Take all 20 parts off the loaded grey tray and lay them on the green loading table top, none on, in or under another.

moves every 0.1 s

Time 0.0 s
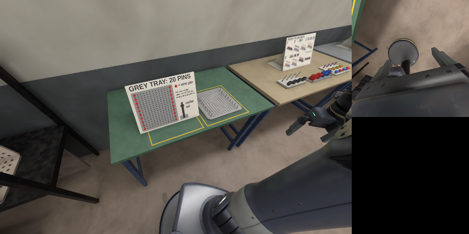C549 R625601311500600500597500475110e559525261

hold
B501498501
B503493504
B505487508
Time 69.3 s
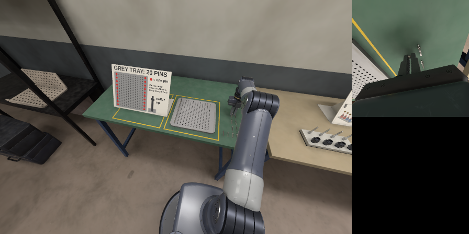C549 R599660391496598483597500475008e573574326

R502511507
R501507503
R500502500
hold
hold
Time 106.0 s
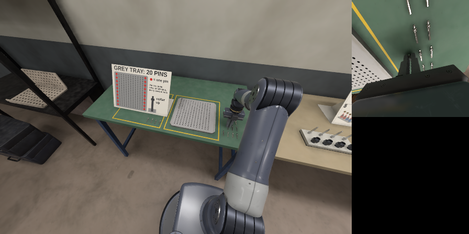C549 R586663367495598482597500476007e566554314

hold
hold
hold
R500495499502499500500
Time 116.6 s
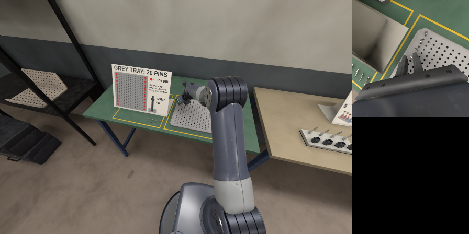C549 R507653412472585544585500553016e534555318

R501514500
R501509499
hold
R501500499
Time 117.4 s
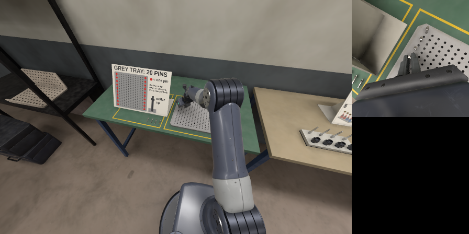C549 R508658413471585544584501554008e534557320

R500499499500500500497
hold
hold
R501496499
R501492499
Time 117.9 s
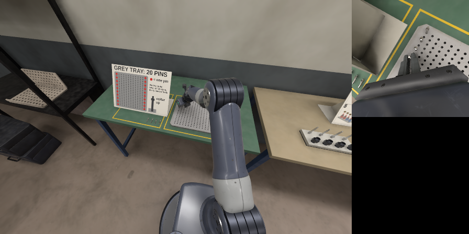C549 R508657413471585544584501554007e534557320

R501486499
R501481499
R501483499
R501491499
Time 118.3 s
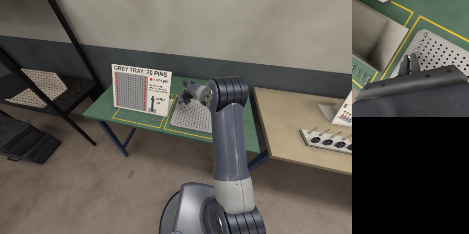C549 R508651413471585544584501554007e535554317

hold
hold
R510494495498503499500
R521489490495507499500
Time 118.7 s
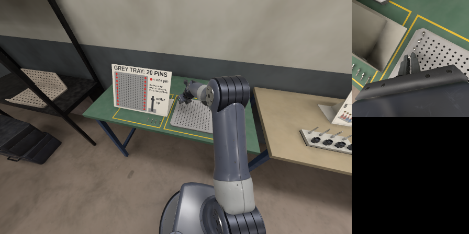C549 R510649412473586543586501551007e535553316

R532486485491510499500
R540486482489511498500
R548487478488512497500
R550488476488512498500
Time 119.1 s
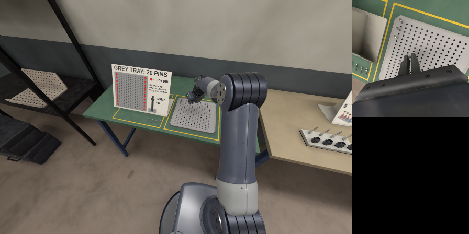C549 R528644403482593532593506535007e541548312

R553490475487513498500
R552495475487513498500
R551498474488512497500
R552500473488512497500
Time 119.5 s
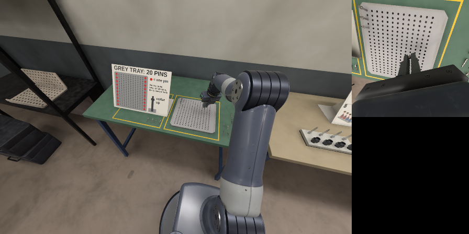C549 R551642392489598517598508516007e549545309

R551504474488512498500
R552508475488513498500
R553513476487513498500
R551517478487512497500
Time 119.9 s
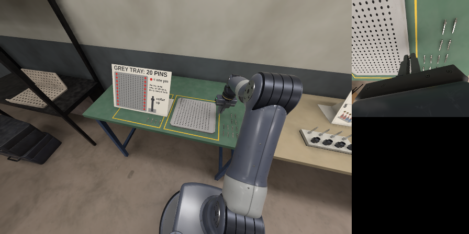C549 R574647382494600499600506495007e558547309

R544520482488512497500
R537522484488512498500
R525521490491510498500
R516519496493507498500
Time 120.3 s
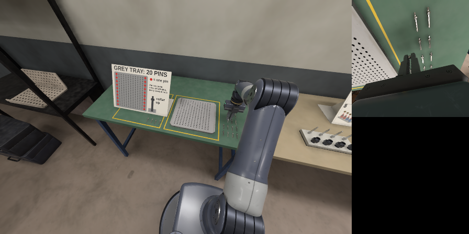C549 R588656377495599485598501478007e566555315

R507515504496504499500
R503512508
R502511508
R501511507
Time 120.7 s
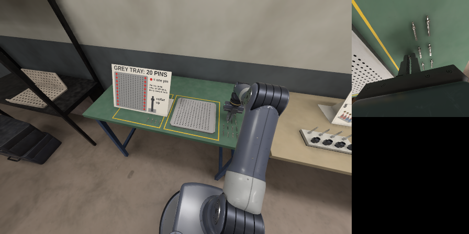C549 R589662380495598482597500476008e568562320

hold
R500502500
R500500499
hold
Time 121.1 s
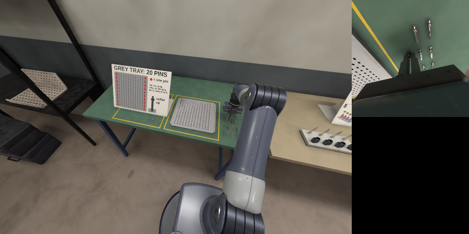C549 R589663381495598482597500476007e568564321

R500500499500500500509
hold
hold
hold
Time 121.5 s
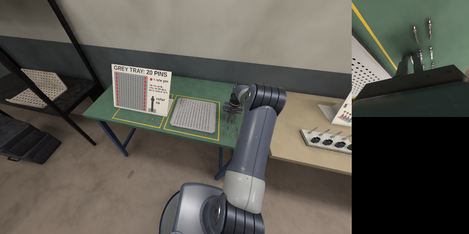C549 R589663381495598482597500476016e568564321

R500497500501499500500
R499491500503497500500
R497483500506495501500
R489474504508492502500
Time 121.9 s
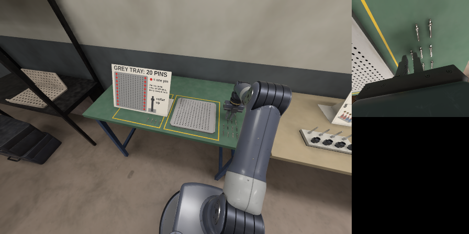C549 R588658381495599488598502481016e567560319

R480469510509490502500
R467474515510490501500
R458483517510490501500
R455489519509490502500
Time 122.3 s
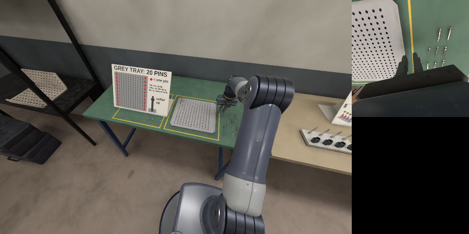C549 R573648388494600502600506498016e560552314

R454491521510490502500
R453495522510490502500
R453498522510490502500
R453500523510490502500
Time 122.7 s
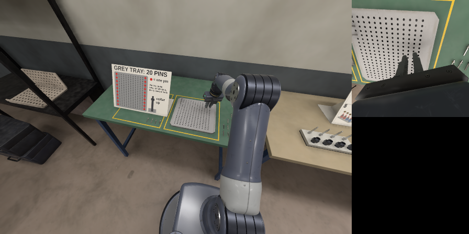C549 R552647399491598515599507514016e551551314

R454501521510490502500
R454501520510490503500
R455502520510490502500
R454503521510489502500
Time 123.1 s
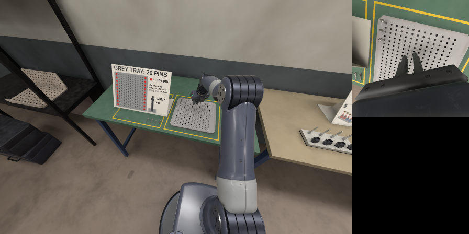C549 R532648408485595527595507530016e544553317

R456503521510490502500
R457504521510490502500
R460504519511490502500
R469505514511490502500
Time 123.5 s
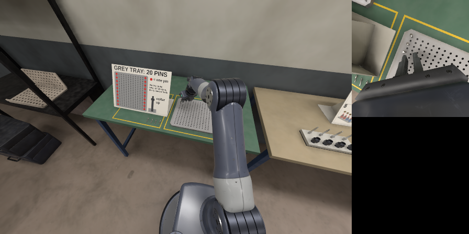C549 R514651417477589538589503545016e536557320

R479504509510490502500
R489503505507493502500
R497501502504496502500
R500500499502498501500
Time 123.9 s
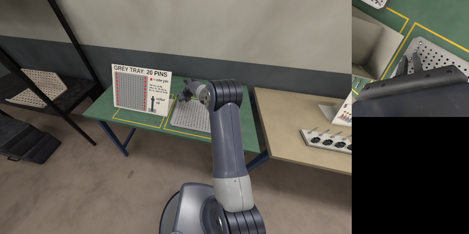C549 R509652420471585544584501554016e535559322

hold
hold
hold
R501500497500501500500
R502502495
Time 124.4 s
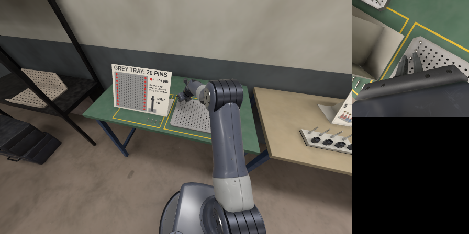C549 R509652419472585544585500553016e535559321

R502506495
R501510497
R501510497
R501506498
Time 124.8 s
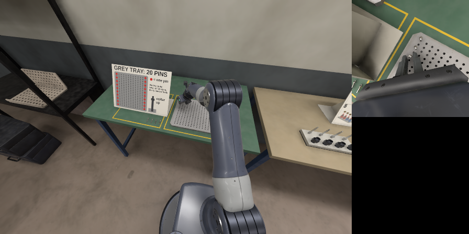C549 R509656418472585544585500553016e535560322

R501502499
hold
hold
R500499499500501500491
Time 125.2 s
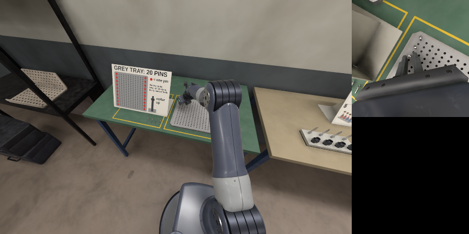C549 R510657418472585544585500553016e535560322

hold
hold
R501499498500500500497
hold
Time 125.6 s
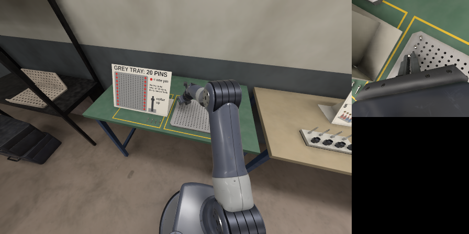C549 R509657418472585544585500552007e535560322

hold
R501496499
R501491499
R501485499
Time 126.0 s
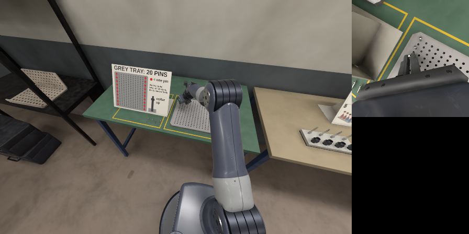C549 R510655418472585544585500552007e535559322

R501480499
R501483498
R501491498
hold
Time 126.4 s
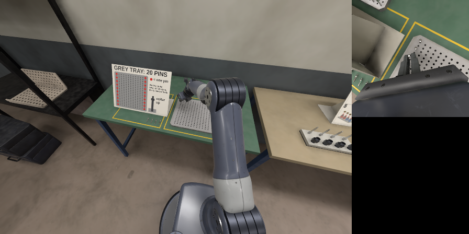C549 R510650418472585544585500552007e535557320

hold
hold
R508495494498503500500
R518490488494506499500
R528487483491509499500
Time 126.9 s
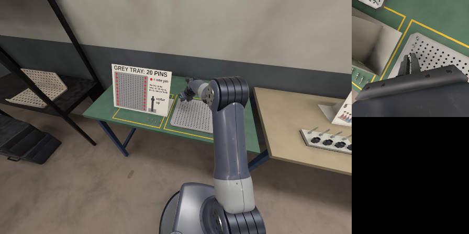C549 R513648416475587542587502548007e536555318

R535487479489511498500
R543488476488512498500
R546490475488512498500
R548492473488512498500
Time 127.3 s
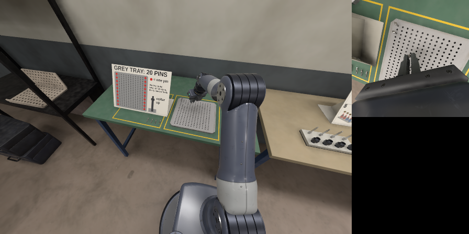C549 R531643406483594530595507531007e543549313

R547496472488512498500
R548498472488512497500
R548501471487512497500
R546504472488512498500
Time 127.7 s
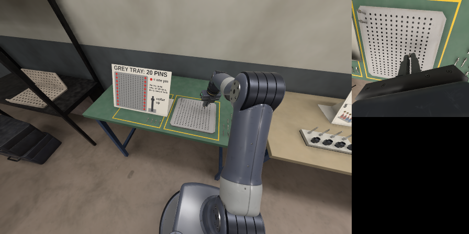C549 R551642394491598514599508512007e550546310

R547508473488512498500
R546512474488512498500
R545517475487513498500
R537520480488512497500
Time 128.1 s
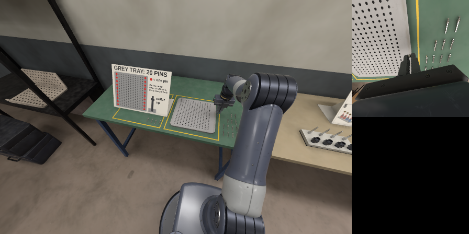C549 R571648383494600497600506492007e558549312

R530521484489511497500
R520520490490510498500
R513519495492508499500
R508515503
